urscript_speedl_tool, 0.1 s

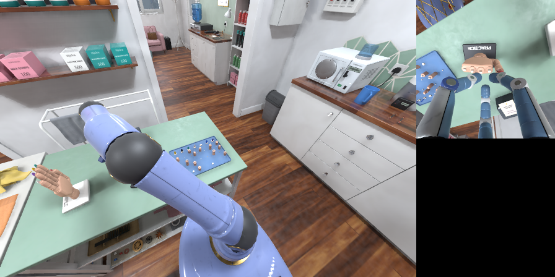R -373 520 375, -1 100 0, -88 -1 48, 16, tips 0 -17 147, 14 8 147, -14 8 146. Base. Camera 731, 0 72 69, 100 0 0

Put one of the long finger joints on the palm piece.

speedl(in_tool([-0.182, -0.197, 0.060, 0.01, 0.00, -0.97]), a=5)
rq_move(200)
set_thumb([0.000, 0.000, 0.000])
set_index([0.000, 0.000, 0.000])
set_middle([0.000, 0.000, 0.000])
set_base([0.000, 0.000, 0.00])
